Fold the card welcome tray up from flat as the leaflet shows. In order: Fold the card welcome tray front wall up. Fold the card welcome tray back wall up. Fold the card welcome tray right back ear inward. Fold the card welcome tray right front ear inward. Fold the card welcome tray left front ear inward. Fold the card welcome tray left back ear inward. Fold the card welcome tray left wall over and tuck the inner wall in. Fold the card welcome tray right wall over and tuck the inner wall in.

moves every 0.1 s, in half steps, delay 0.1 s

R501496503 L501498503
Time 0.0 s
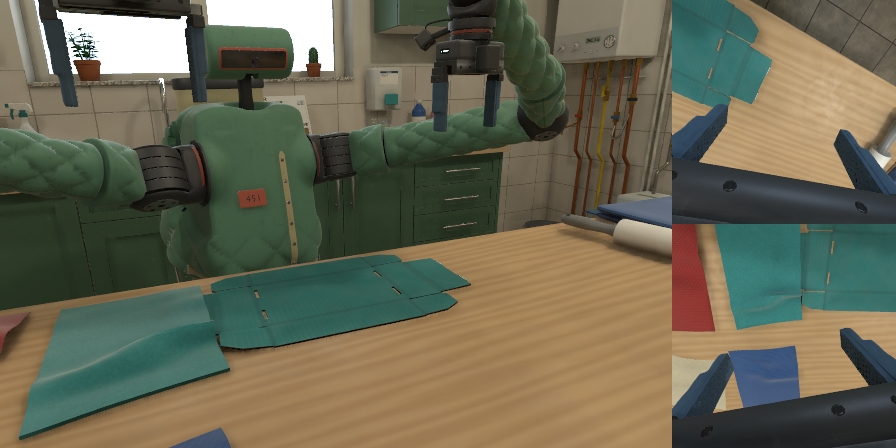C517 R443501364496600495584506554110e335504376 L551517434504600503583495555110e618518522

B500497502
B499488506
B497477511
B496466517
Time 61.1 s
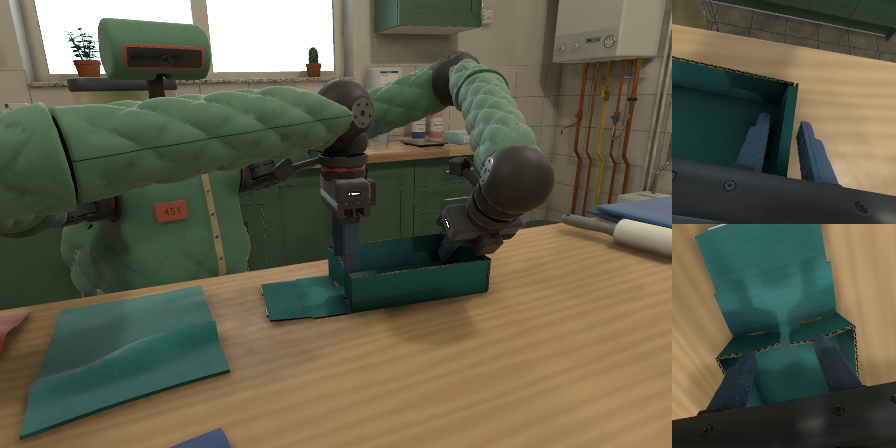C517 R496561399503600494478506597058e396518330 L547568424488571569598497521029e562494510

L501444475461500490500
L494450464451500488511e501480540
L468468454441500485500
L441490451438500482500
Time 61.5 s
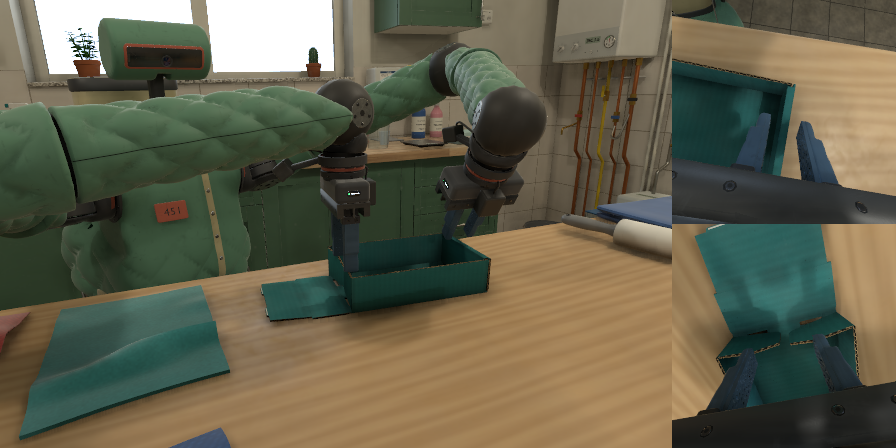C517 R496561399504600494478506597058e396518330 L547557419493588548598496521030e562489519

R498506499 L448520463441500485500e511514550
R498500499500500500511 L470542476445500487500
R497494501 L490556489465500492500
R499486502 L499556497e515532502
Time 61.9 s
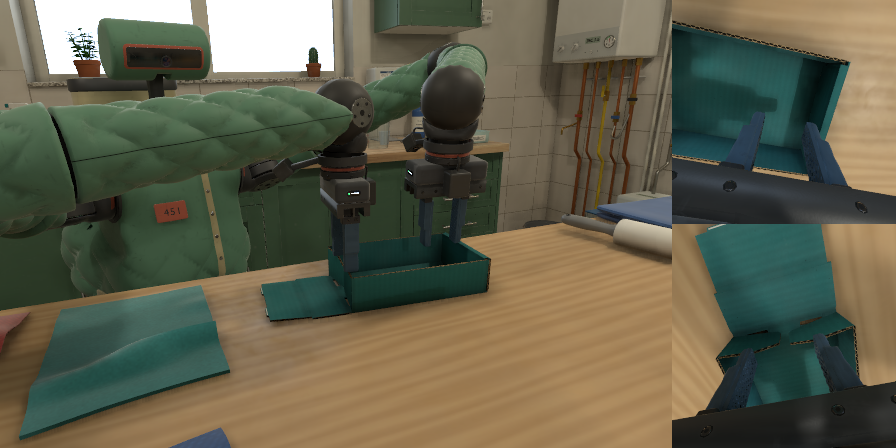C517 R496561399504600494478507597060e396518331 L538560412504600507597494523040e563489531

R500476500 L501550498497500501500
R497472501501506498485 L502536501
R478474498503542499500e480484497 L499526502
R456482491503580499500 L497518501
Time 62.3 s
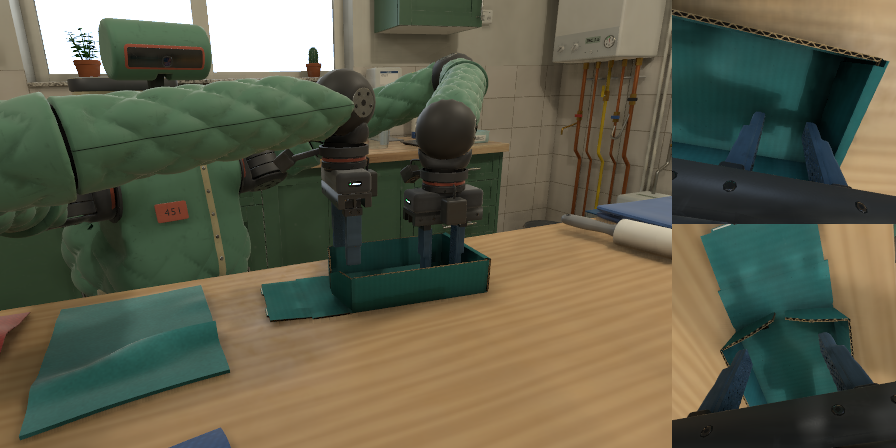C517 R496558399504600494479506597069e396516331 L538570411505600501597495523040e566494533

R437494484504602498500e434484485 L496516500
R428512483504606498500 L496516500
R426524482504608498500 L497512501
R427540480504610498500e421508483
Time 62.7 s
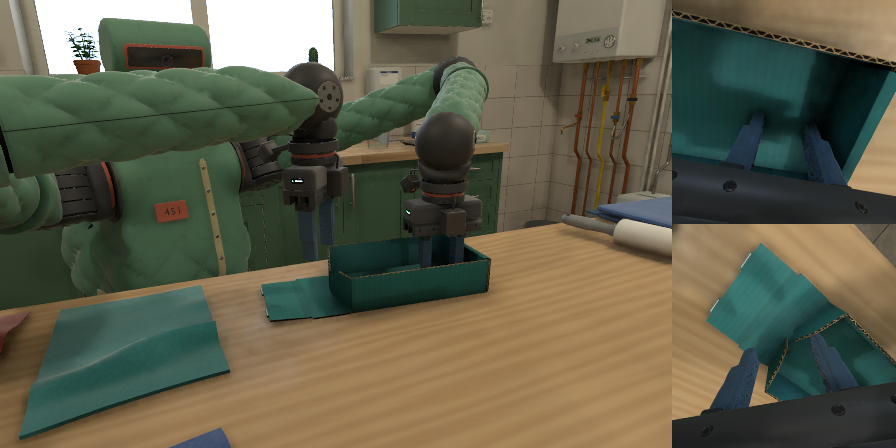C517 R483556399502600495546504589054e383511328 L538574412505600501597495523040e566496532

R440548483504606498500
R454550490504596498500
R477546495503558499500e478518493
R493536500
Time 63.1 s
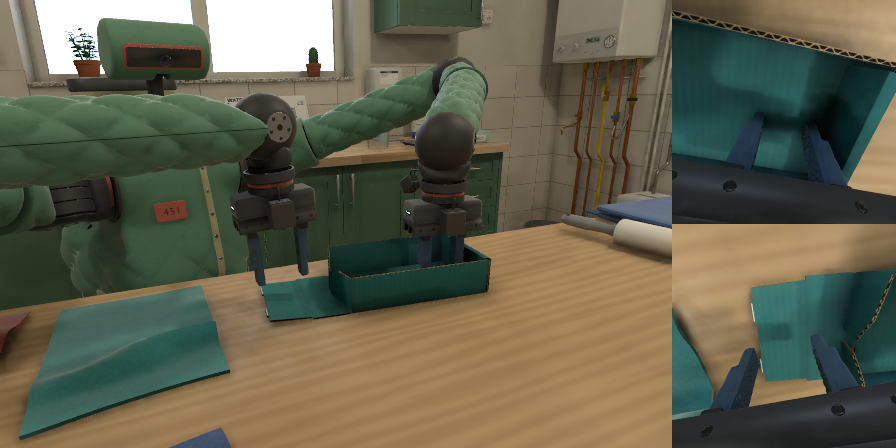C517 R470566399500600497595501532054e368513325 L538574412505600501597495523040e566496532

R501518503
R499504502500500500500
hold
hold
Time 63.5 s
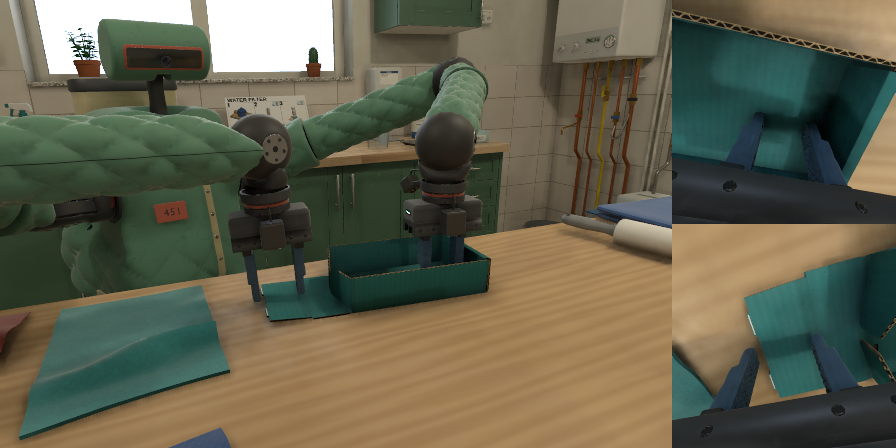C517 R469571399500600498598501522054e367514325 L538574412505600501597495523040e566496532

R503506499500496500500 L497514501
R507514500 L497516501e501506487
R513510501500498500500 L497518501
R515500502 L494518501
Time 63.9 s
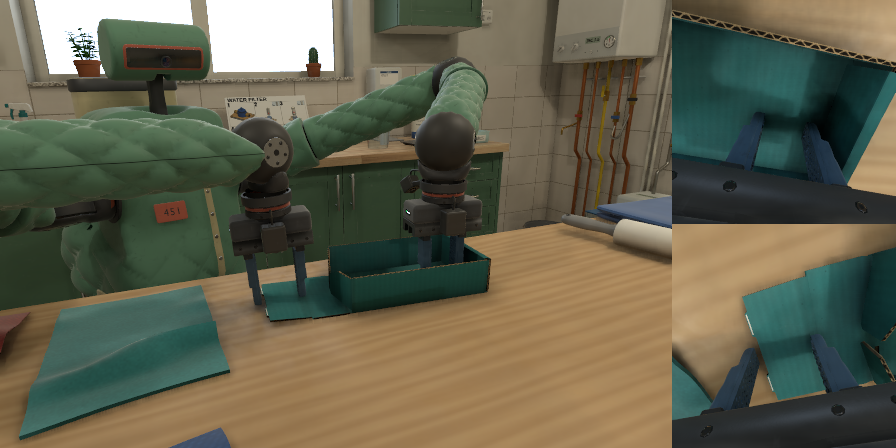C517 R470573399500600498597501524054e368515325 L538574412505600501597495523040e566496532

R511492505
R505486503
R497490501
R491500499
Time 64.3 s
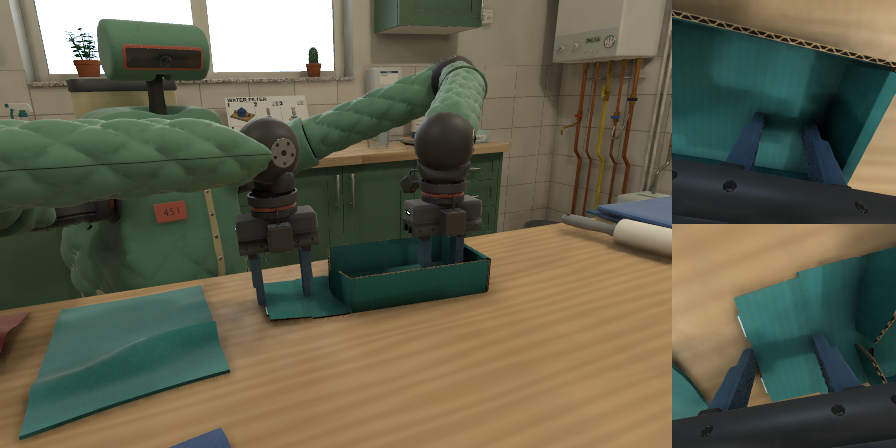C517 R471572399499600497597502524057e370515325 L538574412505600501597495523039e566495532

R492506497
R496506500
R506502501
R512498503
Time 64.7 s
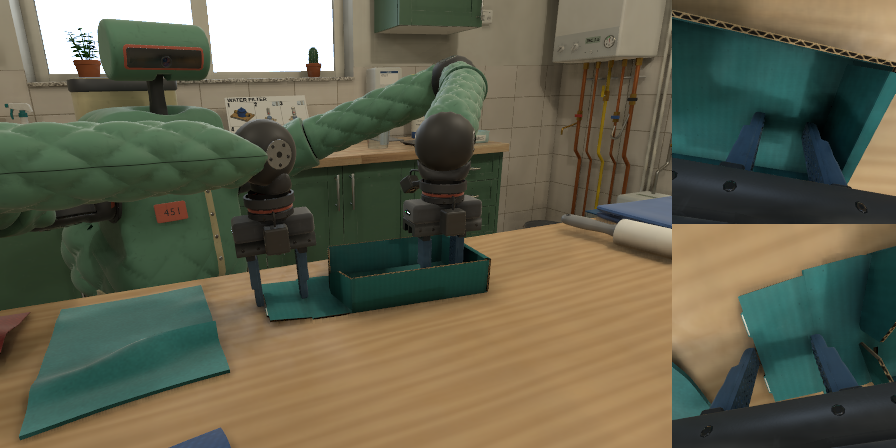C517 R470573399500600498597501524054e368516325 L538574412505600501597495523039e566495532

R511492505501500498500
R508484503501500494500
R507478504503498488500e485498498
R508472503504500482500
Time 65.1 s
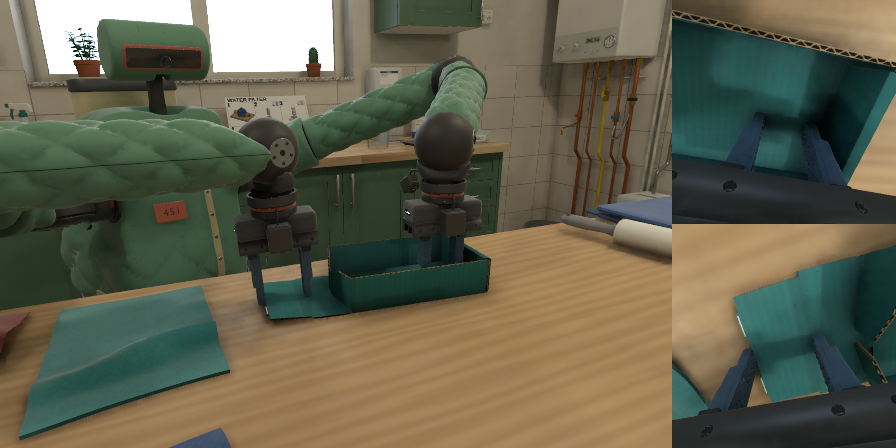C517 R471572399500600498597500524057e369516325 L538574412505600501597495523039e566496532

R512466503506500475500
R516462505507500469500
R524460508511500464500
R528462508510500461500
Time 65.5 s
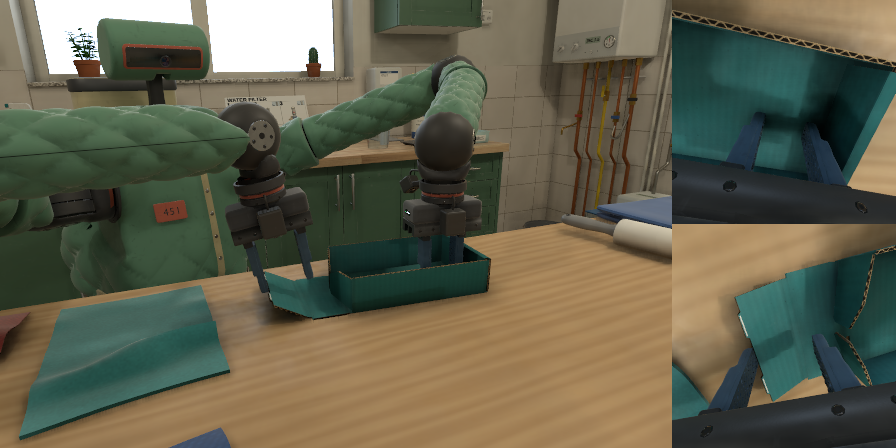C517 R473566399515599502596485524057e362516324 L538574412505600501597495523039e566495532

R524482508511500464500
R516502505510500466500
R513520506508500468500
R513524506508500472500e470542495
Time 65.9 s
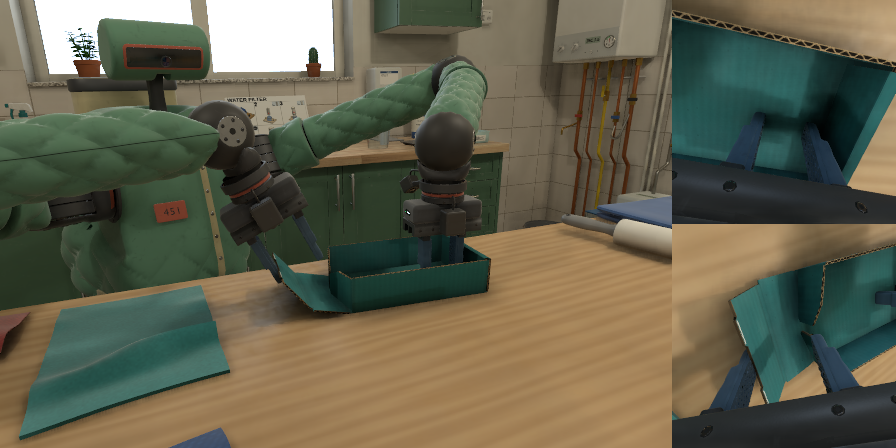C517 R477563400539592508589460522055e353522323 L538574412505600501597495523039e566495532

R512506507505500484500
R503500502500500500500 L501498503
R501502503500500500500
hold
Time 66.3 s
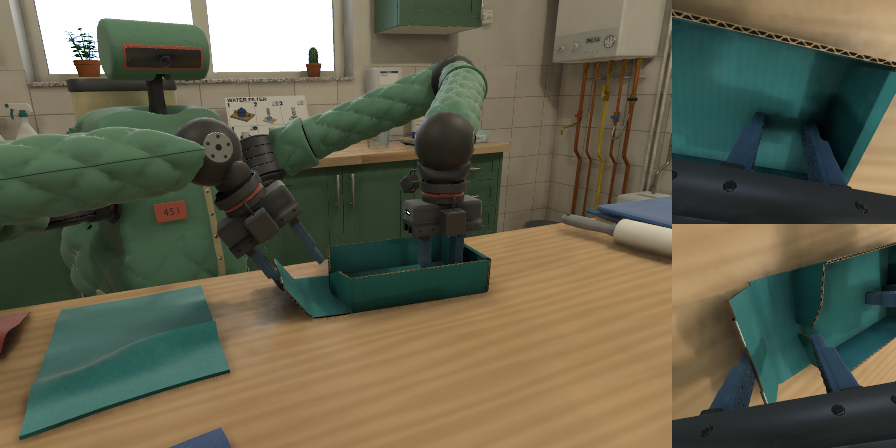C517 R478565401547588510585452521055e350526322 L538574412505600501597495523039e566495532

hold
hold
R500496500 L497512501
R503494499 L499522502
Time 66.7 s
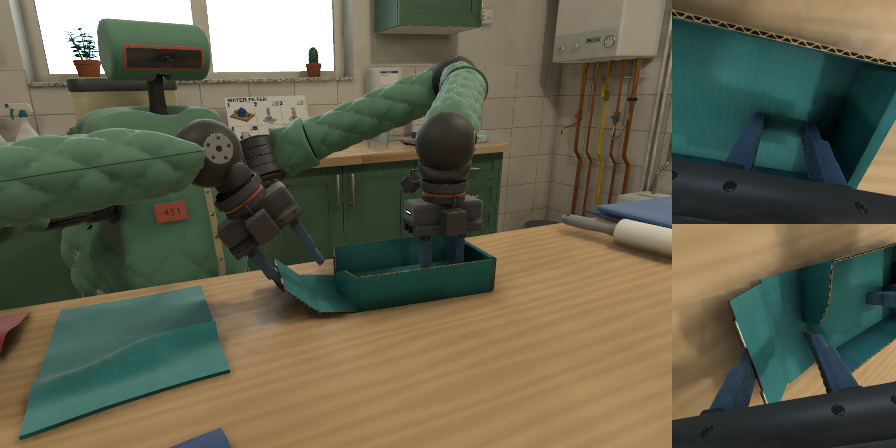C517 R478566401547588510585452521055e350526322 L538574411505600501597495523040e566495532

R504490500 L499524502
R508486503
R517478503
R523472505 L499524502
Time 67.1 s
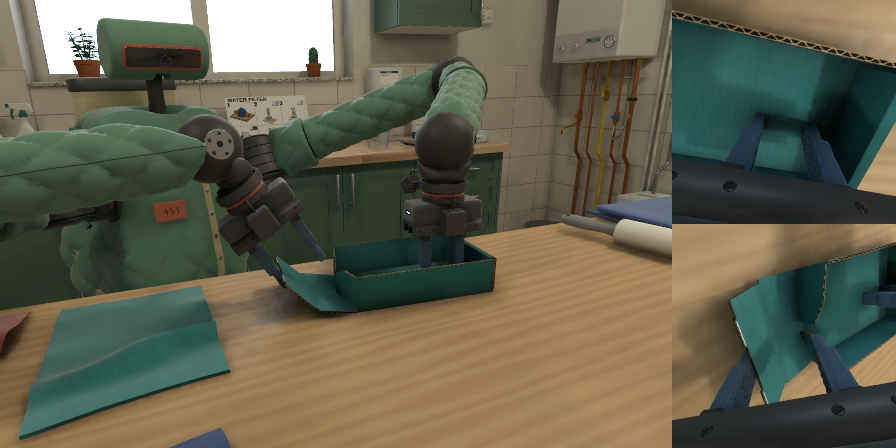C517 R479564401547588510585452521055e351525322 L538574411505600501597495523040e566496532

R528466508500500504500
R535460512497500508500
R544462516496500510500
R550468517497500512500e579464514
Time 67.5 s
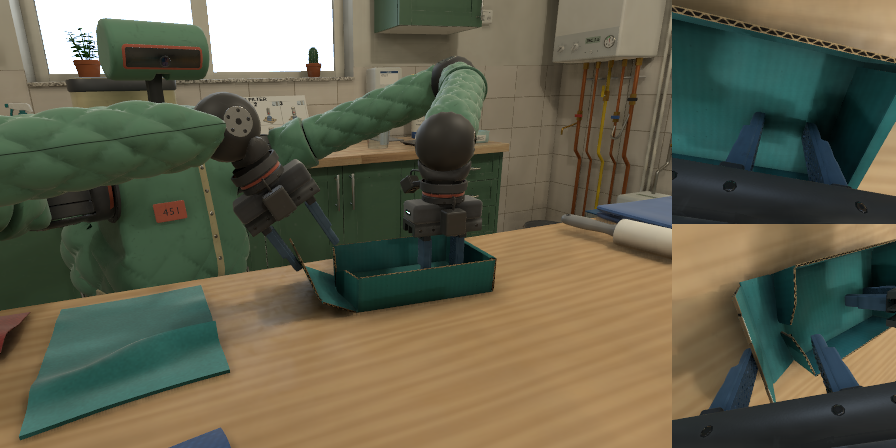C517 R484557402544589509587455521055e359521323 L538574411505600501597495523040e566496532

R555474518496500514500
R558482517497500512477
R555490518
R545498514
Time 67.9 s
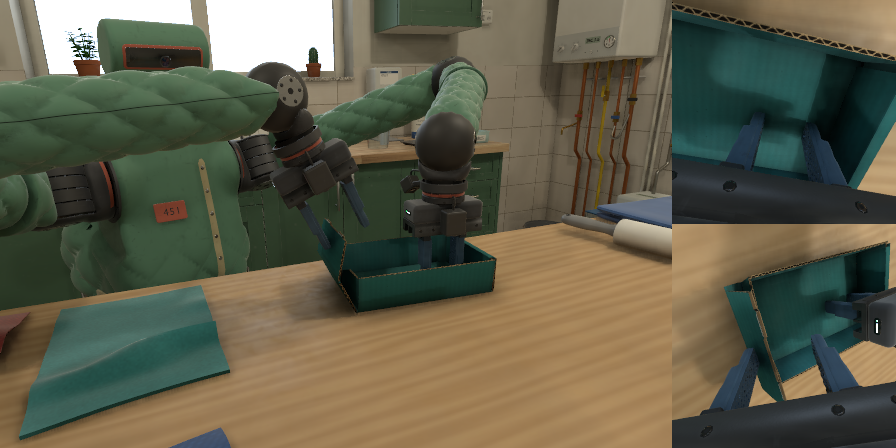C517 R496551405535593507591464522055e376513327 L538574411505600501597495523040e566496532

R534504510500500493500
R525508509502500489500
R522514507503500488500
R520518506502500489500e507520497
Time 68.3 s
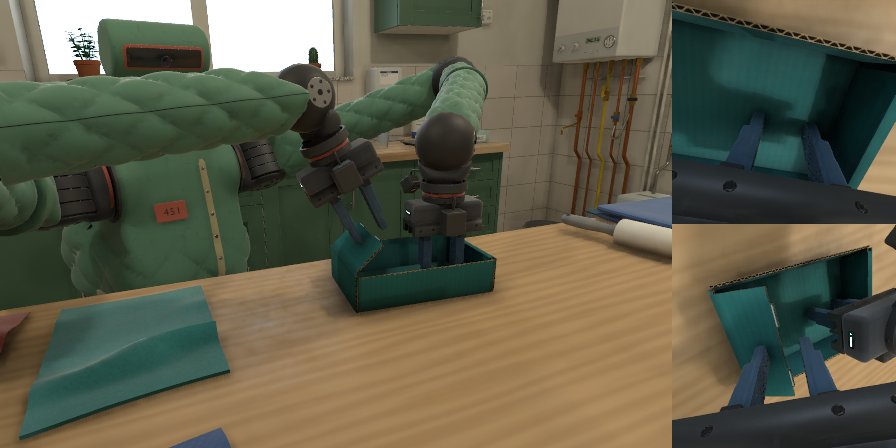C517 R504553407537592508590462522032e383514328 L538574411505600501597495523040e566496532

R514522504
R510520504502500497500
R505514503
R502506501
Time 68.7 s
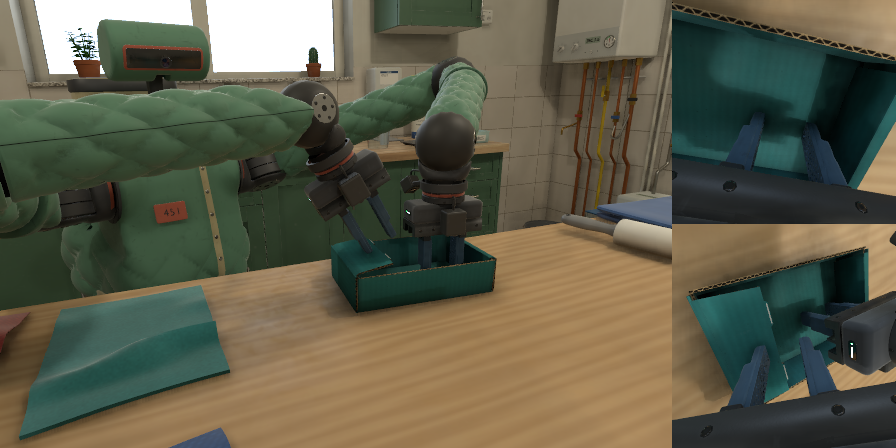C517 R507557408542591509588458522032e384517327 L538574411505600501597495523040e566496532

hold
hold
R487480501497500508508
R471460501495500516518
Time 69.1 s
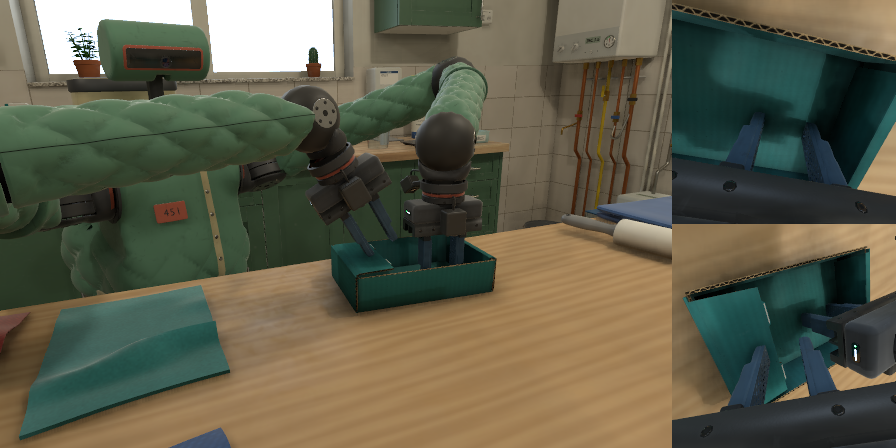C517 R508558408542590509588457522032e384517327 L538574411505600501597495523040e566496532

R447456495493500522500
R425466484492500528500e475462503
R412478475493500526500
R407486475494500520500
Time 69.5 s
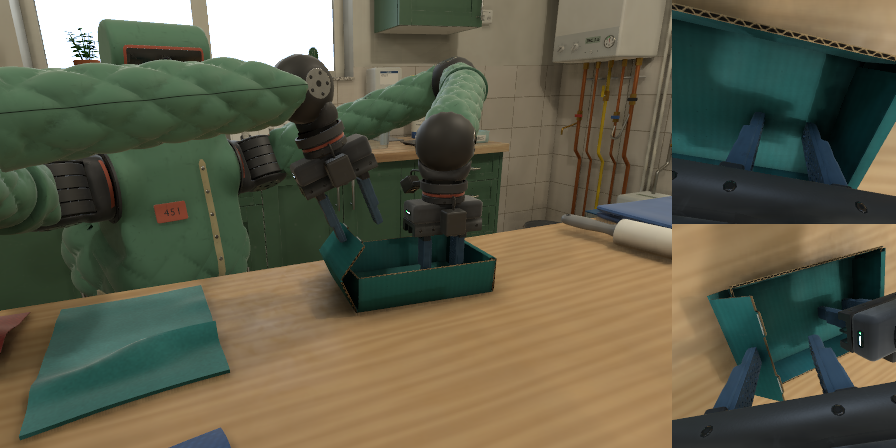C517 R497550407527596505593472523050e381509329 L538574411505600501597495523040e566496532

R419494478
R433496482e441506489
R441498485500500500500
R442500483499500497500
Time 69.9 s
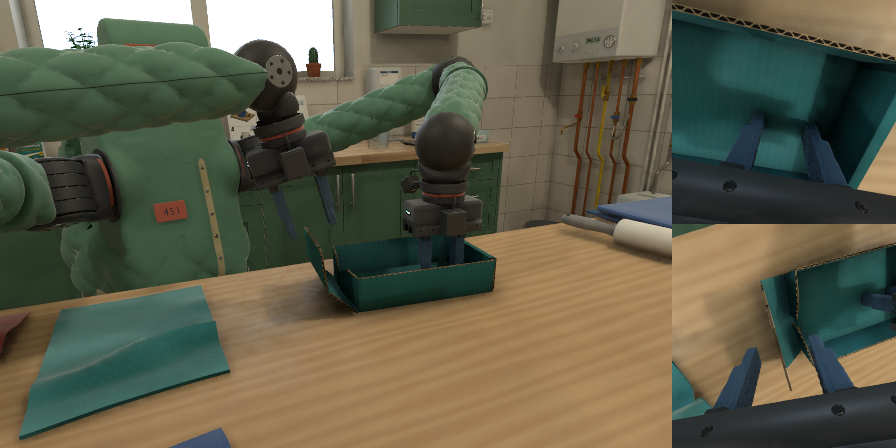C517 R481548402519598503595481524050e368508327 L538574411505600501597495523040e566496532

R438518482503500488500
R440538483507500478500
R474558493509500470500e418568489
R515566507511500467500
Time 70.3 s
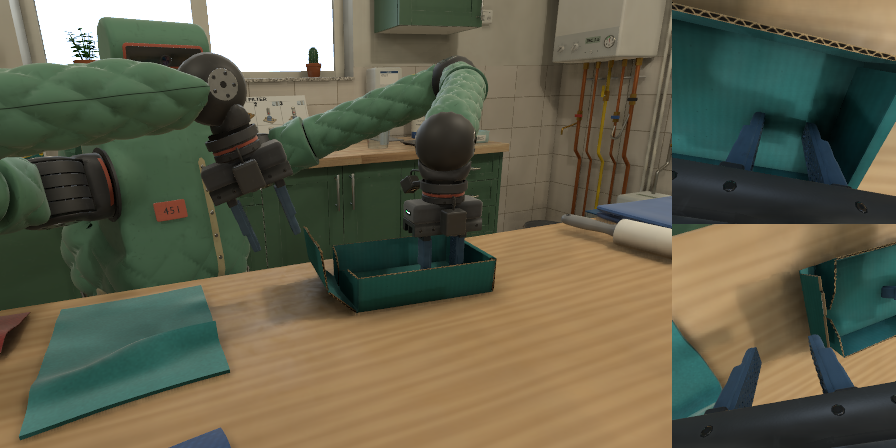C517 R468552399528596505593472523050e350515324 L538574411505600501597495523040e566496532

R544550516511500464500
R557522519511500464500
R560500521514496471500
R559486523518490478500e526530495
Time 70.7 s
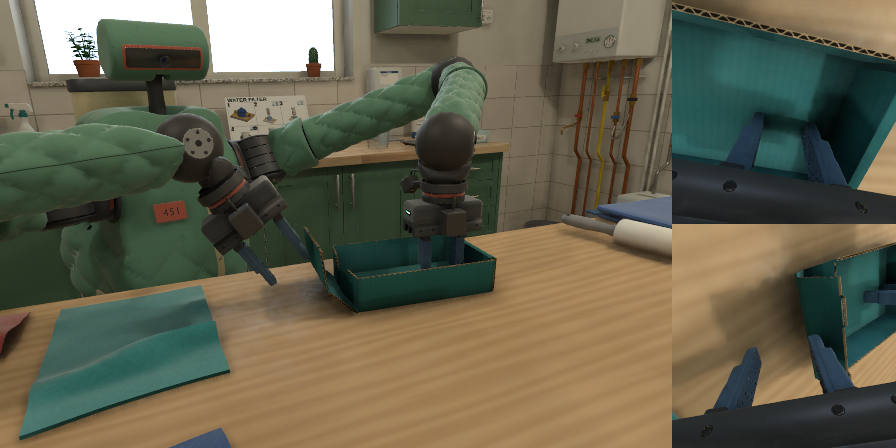C517 R475564400551585512583448520050e344528323 L538574411505600501597495523040e566496532

R560484525522484490500
R555486529522480502500
R550494529522480514500
R541500528520482522496
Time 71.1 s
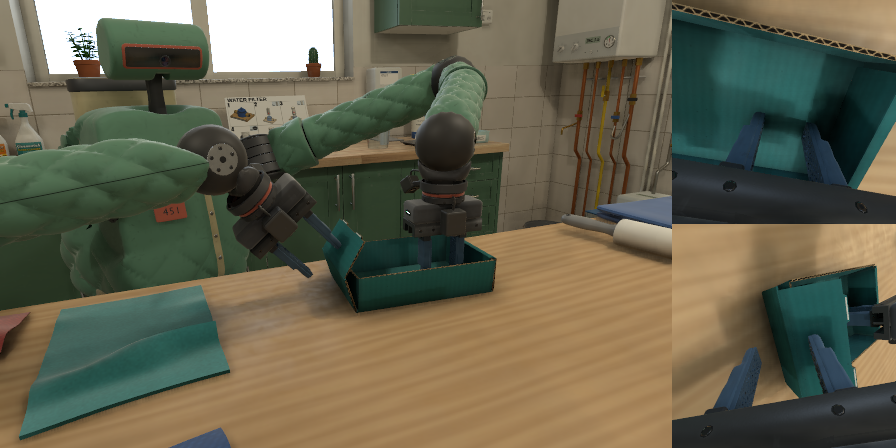C517 R487561405555578530576439520050e352532322 L538574411505600501597495523040e566496532

R531506526516482527500
R520512524513484532491
R510516522511486535500e571504507
R499514521511488535495
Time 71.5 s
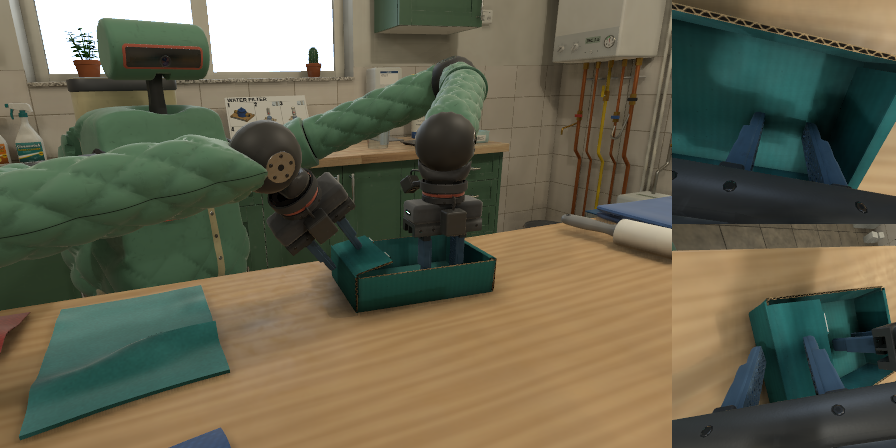C517 R493561408538581544583449522040e367535322 L538574411505600501597495523040e566496532

R494514517514490535500
R493518519515490536492
R492518516514490537494
R494520520514492537492e550516510
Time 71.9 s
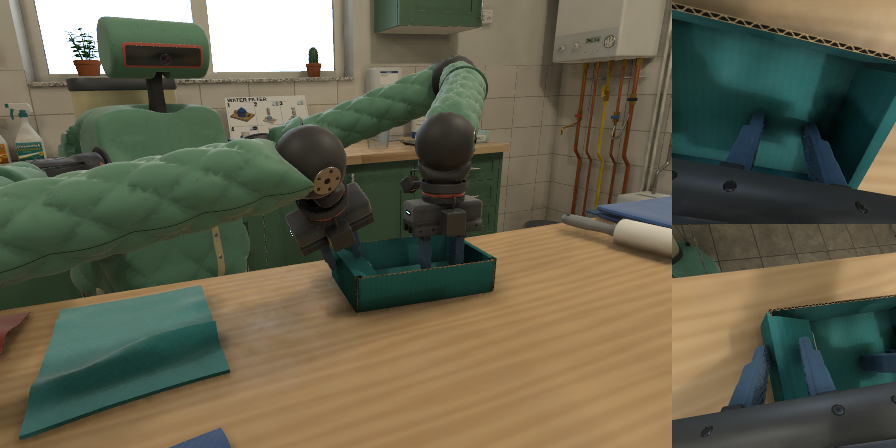C517 R493563411510583556592472526030e378536323 L538574411505600501597495523040e566496532

R493520519514494535494 Le502516489
R490518515514496535490
R494508510509498527490
R492504505504500519477
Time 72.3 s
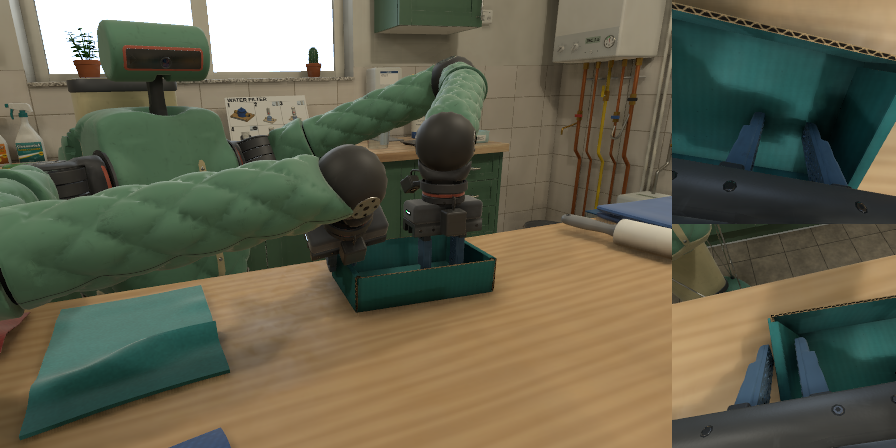C517 R493565414486575564596494529023e387537325 L538574411505600501597495523040e566496532

R492500505
R491498504
R491496504
R489496503
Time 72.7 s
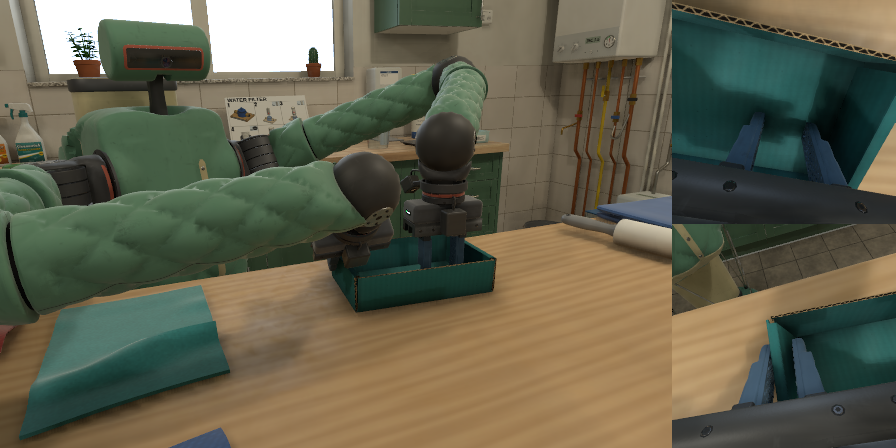C517 R493564414480573566596500529019e389538326 L538574411505600501597495523040e566496532

hold
hold
hold
hold
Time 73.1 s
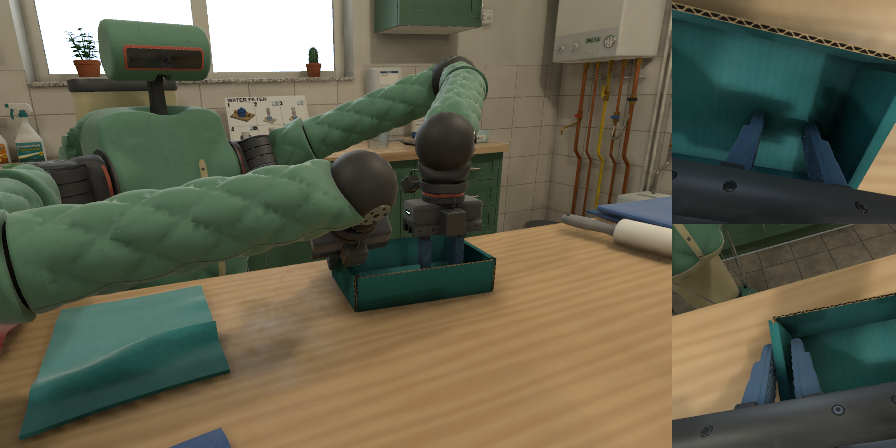C517 R492564414481573566596500528015e388537326 L538574411505600501597495523040e566496532

hold
hold
R496500502503500492500
R496498502505500484500
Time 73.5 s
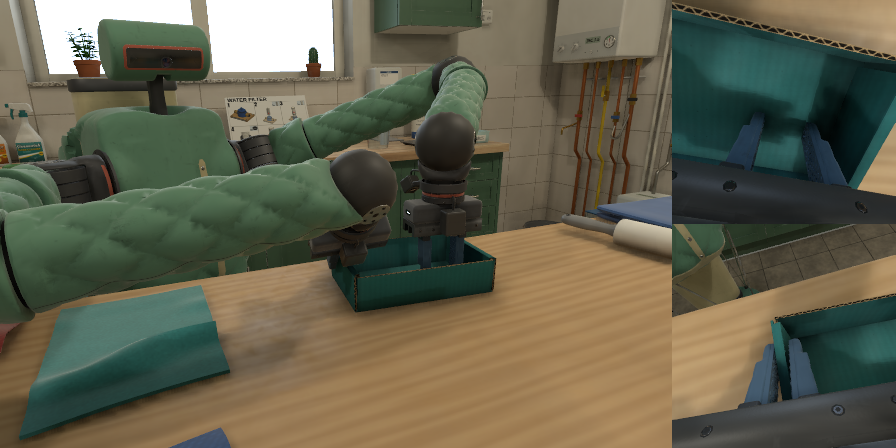C517 R492564413480573566596500529012e388537326 L538574411505600501597495523040e566496532

R496500502505500484500
R496502502503500488500
R496506502500500500500
R498510503496502510500
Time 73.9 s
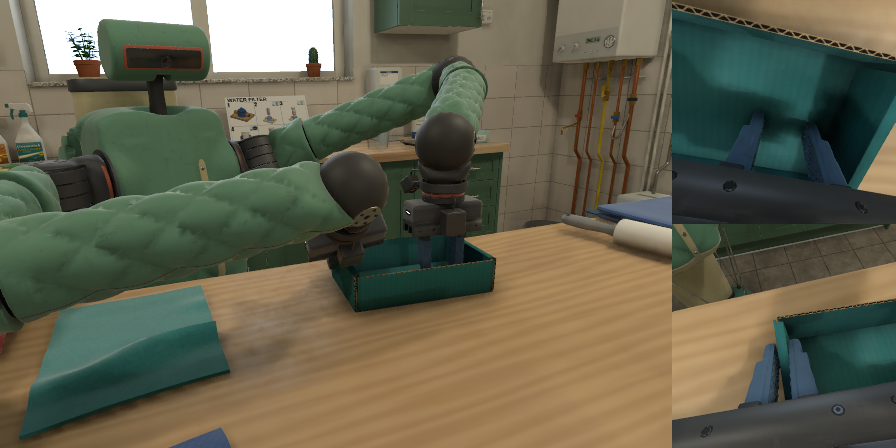C517 R491564413486572567595492529012e386540325 L538574411505600501597495523040e566496532

R498512503497502508500
hold
hold
R494504501499500502500
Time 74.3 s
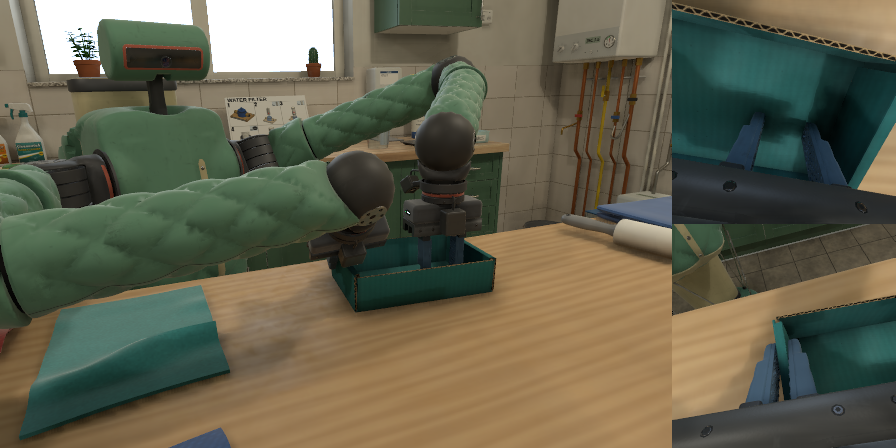C517 R492564413482572567596498529011e388539325 L538574411505600501597495523040e566496532

R492498502498500503500
R488494500497500508500
R484492499495500511500
R484494499496500510500
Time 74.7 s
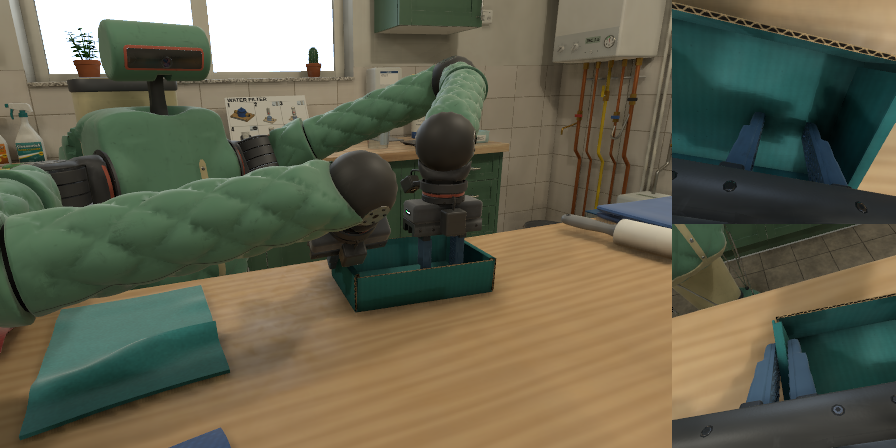C517 R492564413479572566596502529010e388538325 L538574411504600501597495523040e566496532

R486494500499500506500
R487494499
hold
hold
R491510499503500502504e498510499
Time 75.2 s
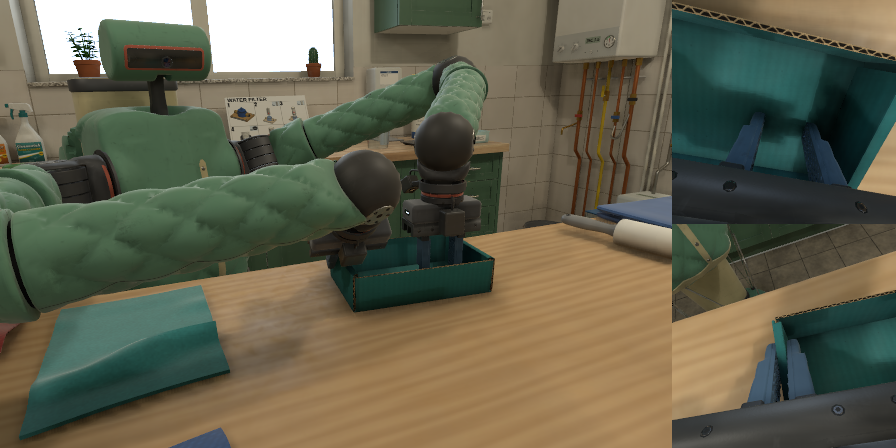C517 R491563413477572565596505528009e389537326 L538574411504600501597496523040e566495532

R491524499505500503500
R493534500505500503500
R496540500
R497538501
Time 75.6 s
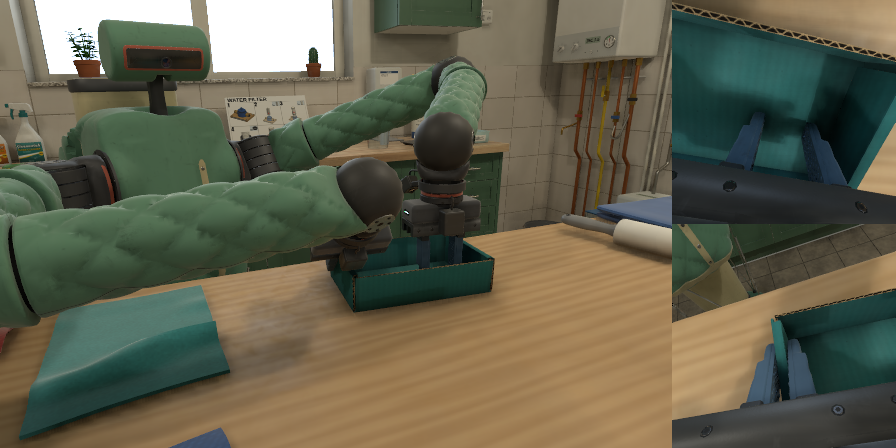C517 R491565413476570567596506529010e389539326 L538574411505600501597495523040e566496532

R498540503
hold
R497532505
hold
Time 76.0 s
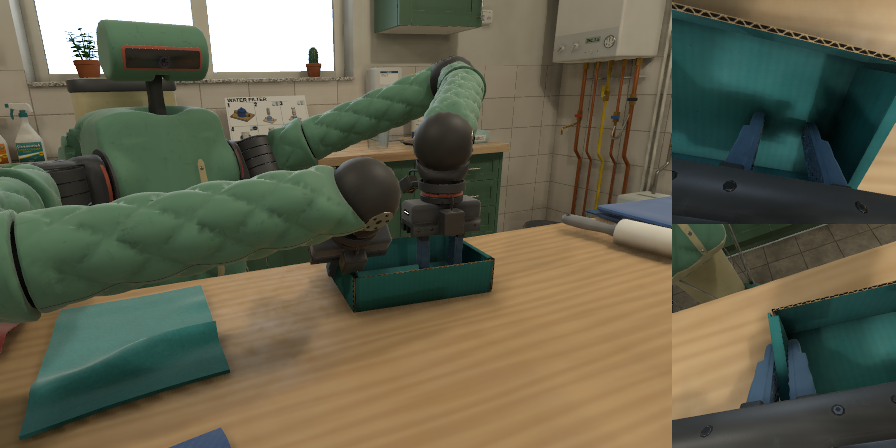C517 R491567413477574563596505528010e390537326 L538574411505600501597495523040e566496531

hold
R499526506516500505520
R500524507
R500516507
R500502507
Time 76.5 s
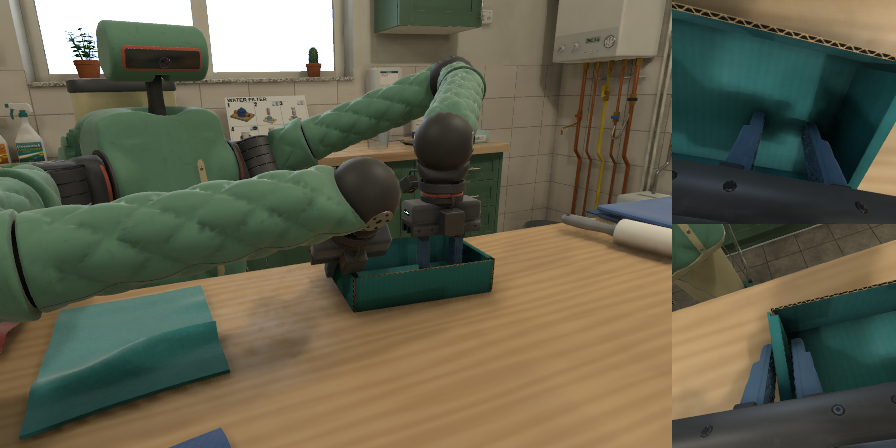C517 R492567413477575562596505528028e390537326 L538574411505600501597495523040e566496531

R499486506513498506500 L503516502
R497470505507498504500e506498501 L503506502
R499456497494498499500 L503486502
R502448489476500492500 L500460504
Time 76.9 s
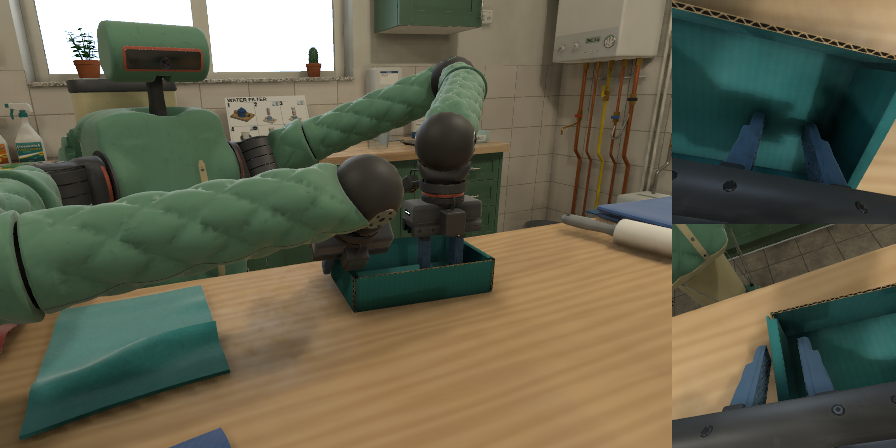C517 R492565413476573564596506528029e390537326 L538574411504600502597495523039e566496531

R499446476462500488500 L494422506e491476504
R496442465454500487540e499408513 L495394504498500499540
R488438462450500485540 L504392505498500499540
R482432465450500485540 L518402509500500500540
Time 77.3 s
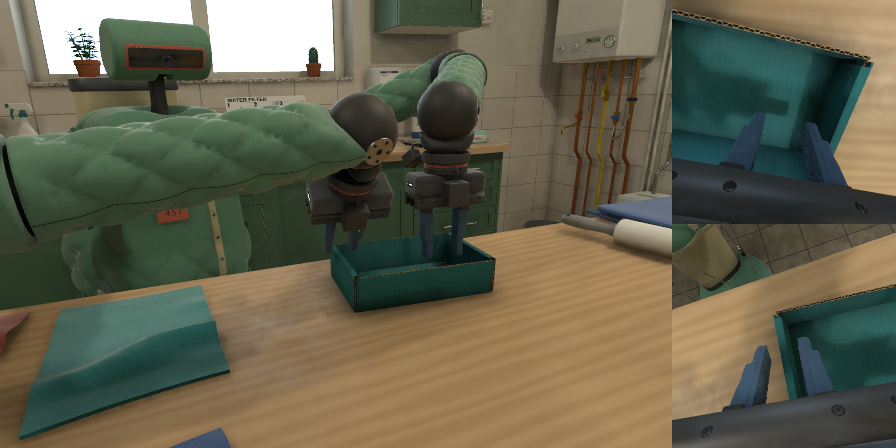C517 R493554409482588544596507527029e390520328 L539561412505600501597495523041e564490535

R471426468452500486540 L537408516500498500540e492482514
R462422469454500487540 L552412523502498501529
R462430478460500489537e469428519 L550428522501498498500
R467446489469500493500 L539452517501498498500
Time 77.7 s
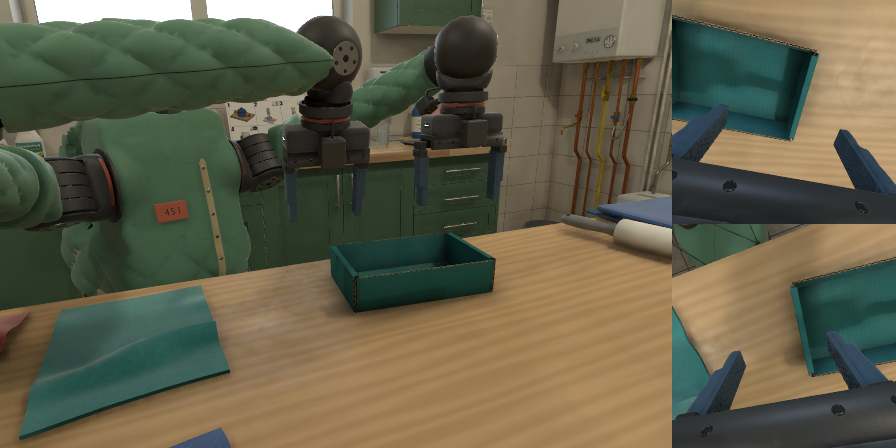C517 R487540403491599510597506524095e383500332 L546540415504600501597495524110e562485541

R480470494 L521476508
R492490497496500500500
hold
hold
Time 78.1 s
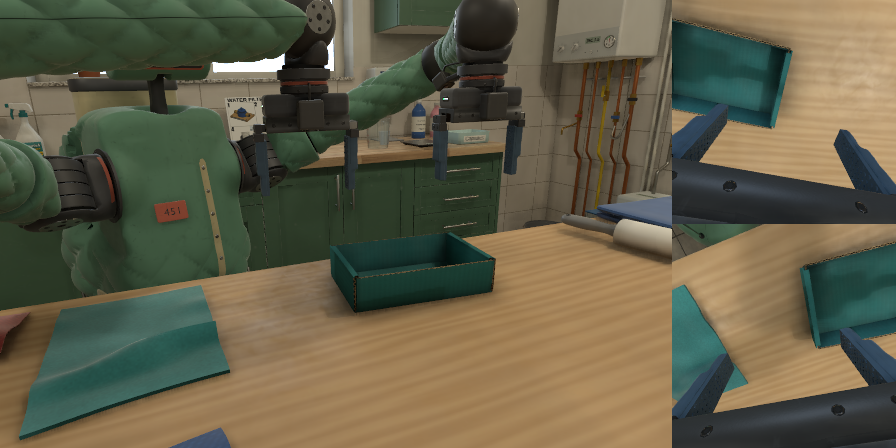C517 R482533402494600496597506523110e379492334 L552534417505600501597495525110e561484543

hold
hold
R496498502 L495496504
R496498502
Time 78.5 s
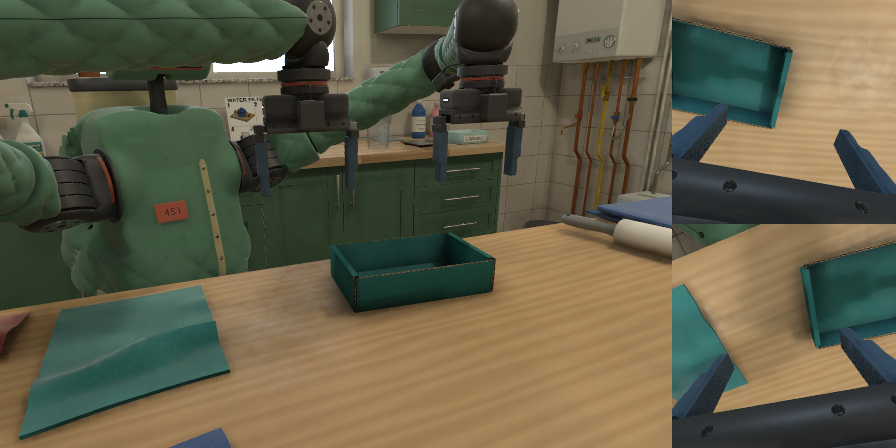C517 R482533402494600496597506523110e380492334 L552534417505600501597495525110e561484543

hold
hold
L497498501
hold
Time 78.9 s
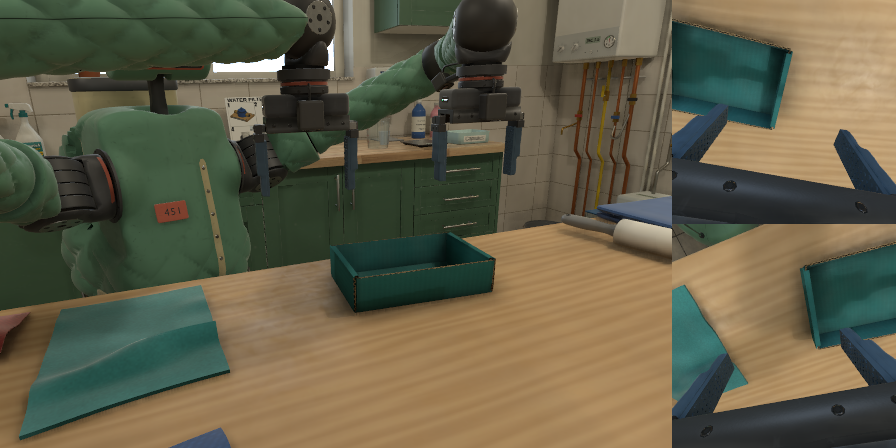C517 R482533402494600496597507523110e380492334 L552534418505600501597495525110e561484544

hold
hold
hold
hold
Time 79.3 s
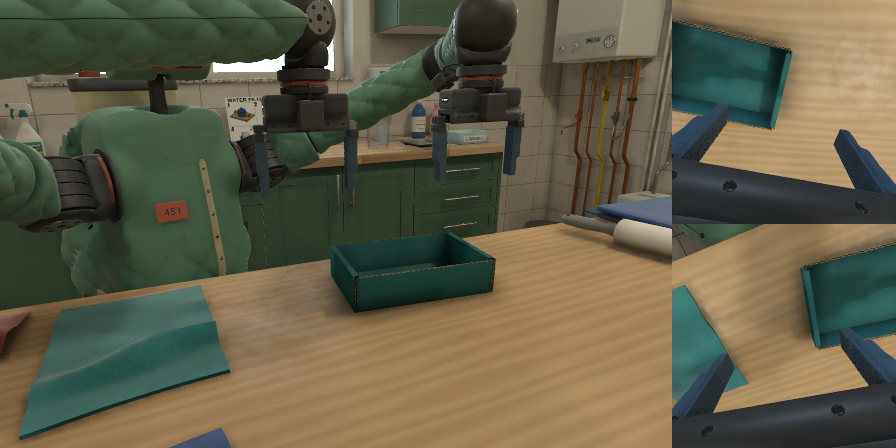C517 R482533402494600496597507523110e380492334 L552534418505600501597495525110e561484544

done
